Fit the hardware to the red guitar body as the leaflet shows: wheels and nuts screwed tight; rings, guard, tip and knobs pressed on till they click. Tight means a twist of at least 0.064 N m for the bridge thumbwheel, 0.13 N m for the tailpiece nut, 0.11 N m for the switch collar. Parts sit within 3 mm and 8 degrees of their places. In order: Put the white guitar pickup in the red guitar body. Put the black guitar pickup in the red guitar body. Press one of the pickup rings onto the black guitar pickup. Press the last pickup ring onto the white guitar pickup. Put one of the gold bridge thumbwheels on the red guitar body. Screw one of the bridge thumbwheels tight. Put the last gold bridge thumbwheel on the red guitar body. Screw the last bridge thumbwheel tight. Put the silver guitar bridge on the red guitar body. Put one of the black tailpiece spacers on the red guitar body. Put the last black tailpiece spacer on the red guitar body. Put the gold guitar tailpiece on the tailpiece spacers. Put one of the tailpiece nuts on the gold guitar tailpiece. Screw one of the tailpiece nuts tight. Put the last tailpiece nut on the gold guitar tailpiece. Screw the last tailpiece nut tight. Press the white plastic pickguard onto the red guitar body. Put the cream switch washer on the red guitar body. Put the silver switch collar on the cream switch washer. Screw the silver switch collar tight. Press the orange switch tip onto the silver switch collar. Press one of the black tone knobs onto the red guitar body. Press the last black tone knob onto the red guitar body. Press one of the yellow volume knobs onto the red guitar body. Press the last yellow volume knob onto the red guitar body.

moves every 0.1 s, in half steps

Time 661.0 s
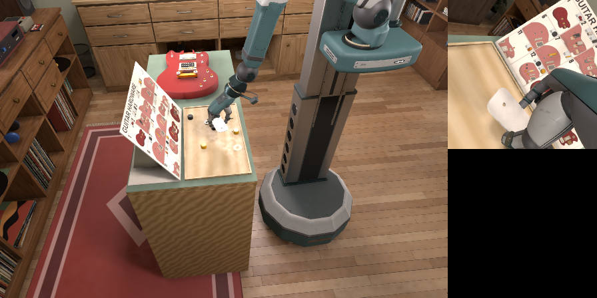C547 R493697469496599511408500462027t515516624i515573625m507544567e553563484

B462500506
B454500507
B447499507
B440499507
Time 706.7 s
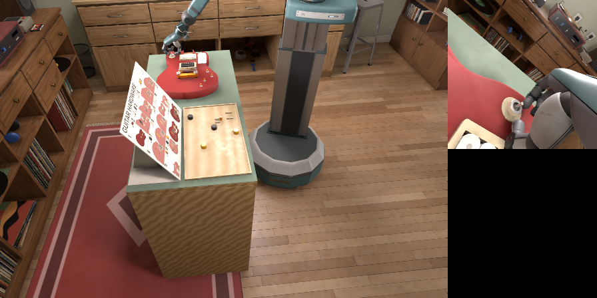C547 R428712632501600505400500508012t517528606i517565607m507544574e519597621

R494500500480526504500
R497500503476532505500
R500500503476532505500
R500500503476534508500
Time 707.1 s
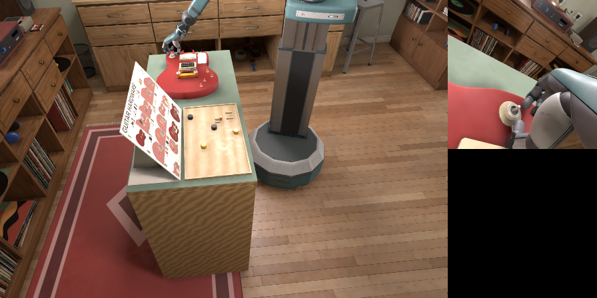C547 R428712632497600491404500529012t517528606i517565607m507544574e519597622

R500500503476534508500
R503500503476532511500
R504500501478532512500t501501500
R504500498476530514500
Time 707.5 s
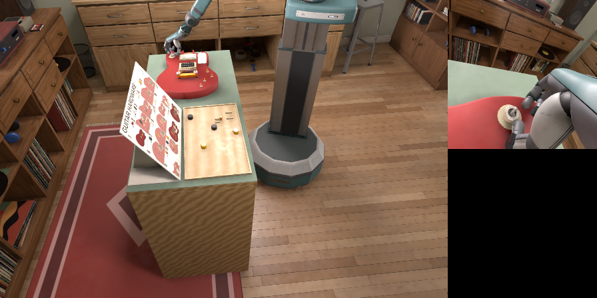C547 R428712632486596476413500550012t516527606i517565607m507544574e519596623

R504500498478528515500
R499500504485518511500
R490502507t502501500
R490502496
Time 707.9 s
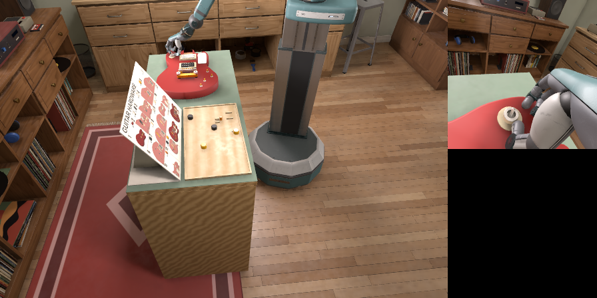C547 R428712632475592468421500562013t516527607i517565607m507544574e519596623

R492500482500496500500
R488500475t504502499
R485502478501496501500t504502499
R498500482501496501500t503503499
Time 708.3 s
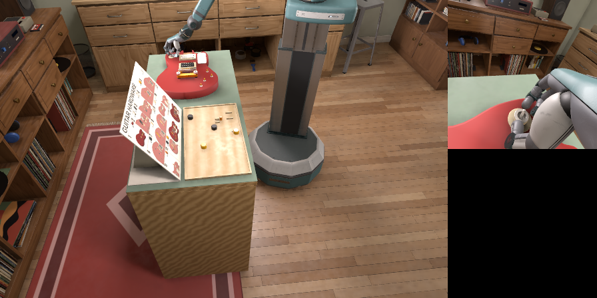C547 R426712627476591468420500560013t518527607i517565607m507544574e519597621

R512500487
R518500498t500501499
R517500511501502499500t499499500
R520502513t498499500i500499500
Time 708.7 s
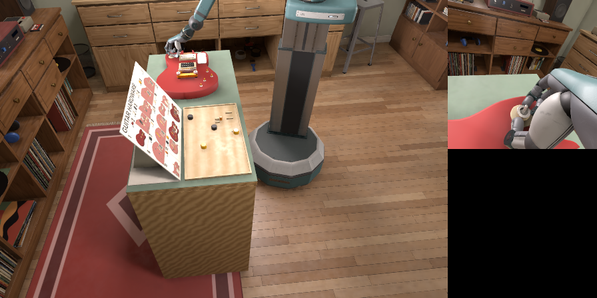C547 R428711627476592468420499560011t519529606i517567608m507544574e519595621

R520502513500502500500i500498500
R498500520500504500500
R474500528t499499500
R475502512t499499501
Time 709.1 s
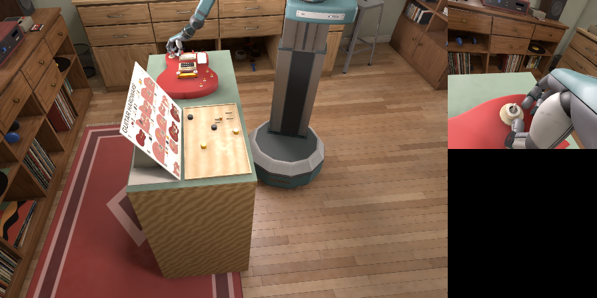C547 R428711631475592468421500561012t518528606i517566608m507544574e519596623

R490502488500498500500
R488500475500496500500
R485502475500496500500
R498500482t502501499
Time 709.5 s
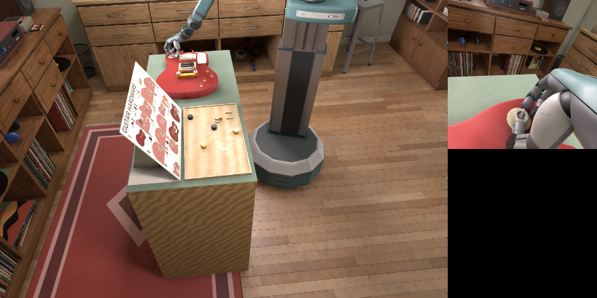C547 R426712627476592468420500560013t516527607i517566608m507544574e519597621

R514500485500498500500t502501499
R518500498
R516500509500502500500
R520500513
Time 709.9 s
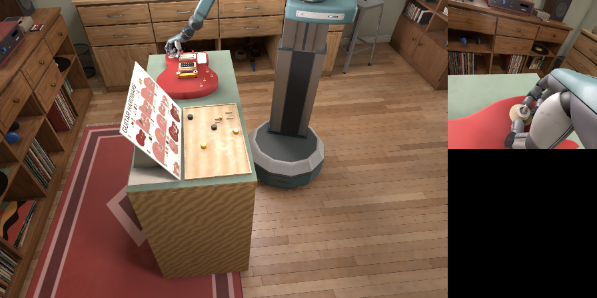C547 R428712627476592468420500560013t518528606i517568609m507544574e519595621

R520500513500502500500
R499500521500502500500t499500500
R474502528500504500500i501497498
R475502509500502500500i500499499
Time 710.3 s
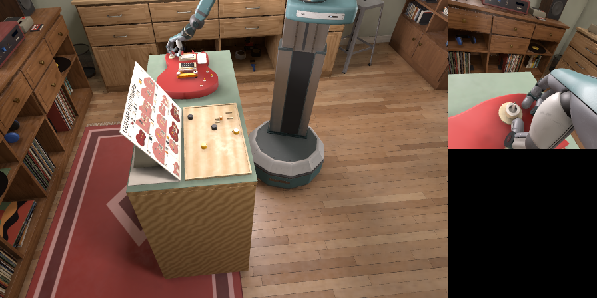C547 R428711631475592468421500561011t518528606i517566608m507544574e519596623

R488502486500498500500
R488500475501496501500i500501501
R484500477501496501500
R496500483t502501500
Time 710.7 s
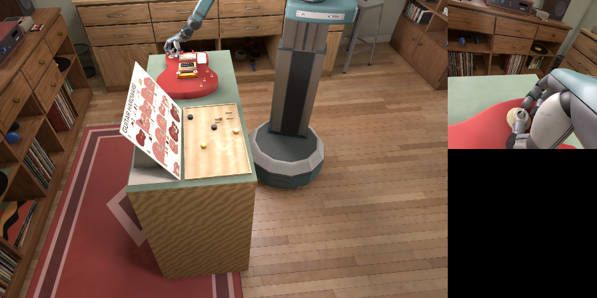C547 R426712627476592468420500560012t516527607i518566608m507544574e519597621

R514498485500498500500t502501500
R520498496500500500500
R516500509500502500500
R519502515t499500500i500498499
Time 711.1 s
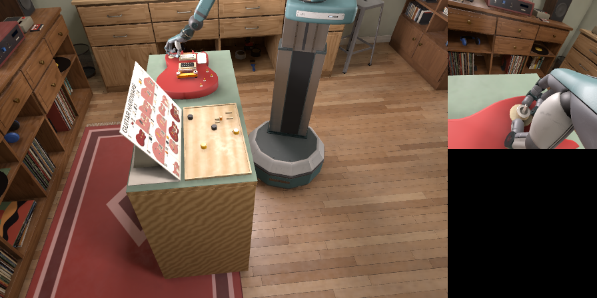C547 R428712627476592468420500560013t518528607i517568609m507544574e519595621

R520500513500502500500t499500500i500497499
R499500521500504500500i500497498
R476502526t499499500i500497498
R475502509i500499500
